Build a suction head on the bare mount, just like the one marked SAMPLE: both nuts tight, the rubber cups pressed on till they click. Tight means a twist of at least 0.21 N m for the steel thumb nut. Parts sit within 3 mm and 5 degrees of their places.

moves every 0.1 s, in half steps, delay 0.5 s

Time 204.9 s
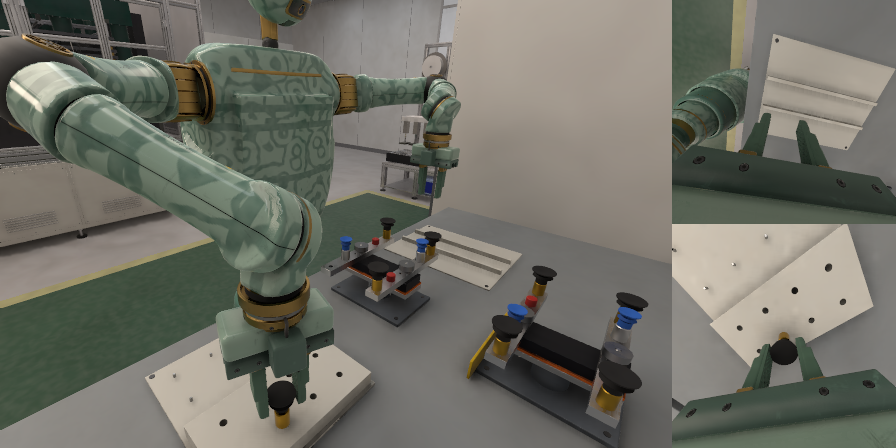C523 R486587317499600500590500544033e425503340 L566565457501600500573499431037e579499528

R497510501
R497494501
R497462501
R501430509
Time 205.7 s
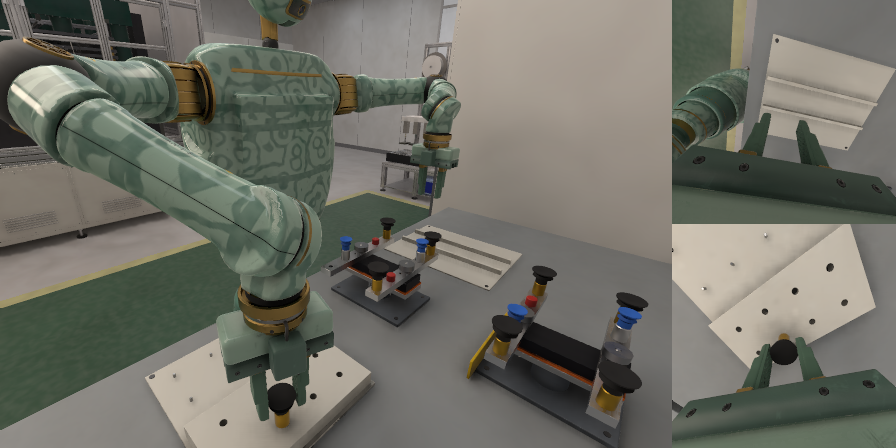C523 R486584317499600500590500544033e424501340 L566565457501600500573500431037e579499528

R519474598502524501500
R519474598502524501500
R520478596503524499500
R520480596503524499500
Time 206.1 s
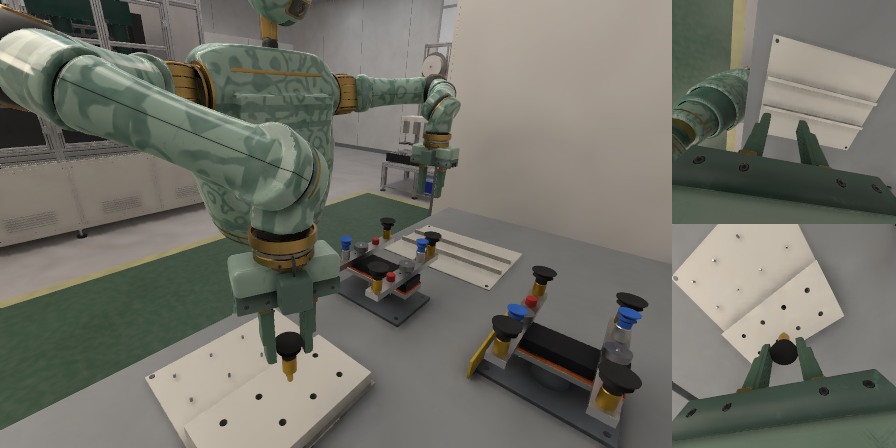C523 R489573330500600499593501537033e422495341 L566565457501600500573499431037e579499528

R519482598500524500500
R520484600500524500500
R521486598502524501500
R520492594502522501500
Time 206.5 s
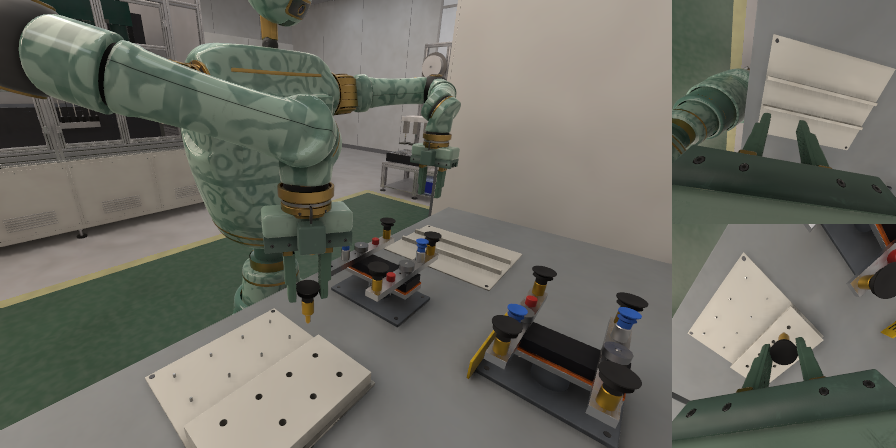C523 R493567353499600500598501518033e425493341 L566565457501600500573499431037e579499528

R515502579503516499500
R509510558503508499500
R504508531
hold
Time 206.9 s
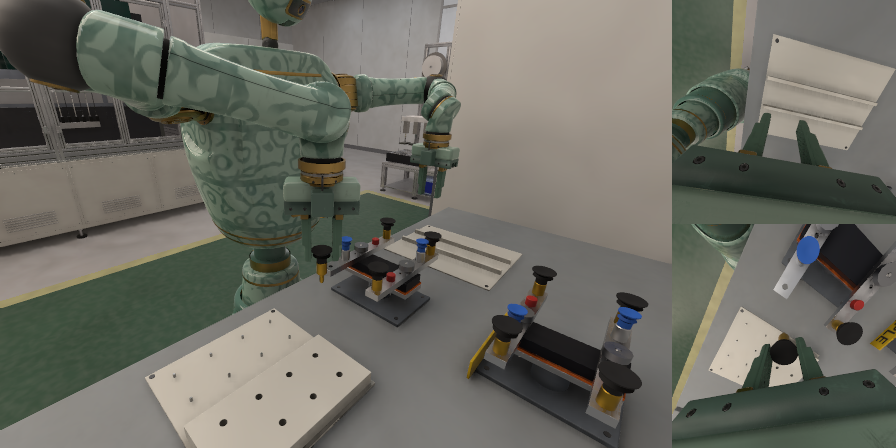C523 R498564374499600499600501499033e435491342 L566565457501600500573499431037e579499528

R500500500500500500500
R500500500
hold
hold
